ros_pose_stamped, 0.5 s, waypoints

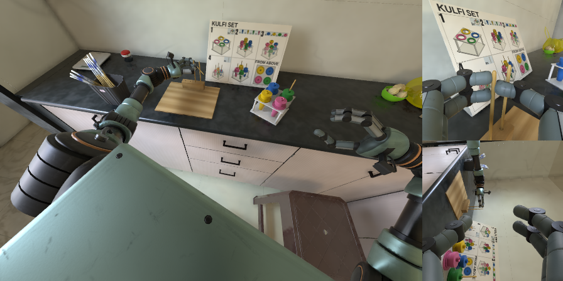R 479 -102 251, 0 100 0, 0 0 100, 52, tips 0 -35 146, 12 34 147, -12 34 147. L 687 491 148, 87 -48 0, -48 -87 0, 1, tips 0 10 129, 12 -8 130, -12 -8 130. Base. Head 32 57. Camera 113 38 544, 46 29 -84, 53 -85 0
right_pose: {position: {x: 0.4787, y: -0.1019, z: 0.2515}, orientation: {x: -0.001, y: -0.708, z: -0.706, w: 0.000}}
right_gripper: {position: 0.0525}
right_thumb: {thumb_x: 0.0000, thumb_y: -0.0353, thumb_z: 0.1457}
right_index: {index_x: 0.0115, index_y: 0.0342, index_z: 0.1467}
right_middle: {middle_x: -0.0115, middle_y: 0.0343, middle_z: 0.1470}
left_pose: {position: {x: 0.6871, y: 0.4912, z: 0.1481}, orientation: {x: 0.683, y: -0.176, z: 0.686, w: 0.178}}
left_gripper: {position: 0.0012}
left_thumb: {thumb_x: 0.0000, thumb_y: 0.0104, thumb_z: 0.1292}
left_index: {index_x: 0.0115, index_y: -0.0079, index_z: 0.1303}
left_middle: {middle_x: -0.0115, middle_y: -0.0079, middle_z: 0.1300}
base: {forward: 0.0000, left: 0.0000, turn_left: 0.000}
head: {pan: 0.557, tilt: 0.995}

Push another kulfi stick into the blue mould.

right_pose: {position: {x: 0.4786, y: -0.1020, z: 0.2515}, orientation: {x: -0.001, y: -0.708, z: -0.706, w: 0.000}}
right_gripper: {position: 0.0529}
right_thumb: {thumb_x: 0.0000, thumb_y: -0.0356, thumb_z: 0.1457}
right_index: {index_x: 0.0115, index_y: 0.0345, index_z: 0.1468}
right_middle: {middle_x: -0.0115, middle_y: 0.0345, middle_z: 0.1470}
left_pose: {position: {x: 0.6786, y: 0.4751, z: 0.2413}, orientation: {x: 0.682, y: -0.184, z: 0.683, w: 0.186}}
left_gripper: {position: 0.0000}
left_thumb: {thumb_x: 0.0000, thumb_y: 0.0075, thumb_z: 0.1274}
left_index: {index_x: 0.0115, index_y: -0.0057, index_z: 0.1294}
left_middle: {middle_x: -0.0115, middle_y: -0.0066, middle_z: 0.1290}
base: {forward: 0.0002, left: 0.0001, turn_left: 0.000}
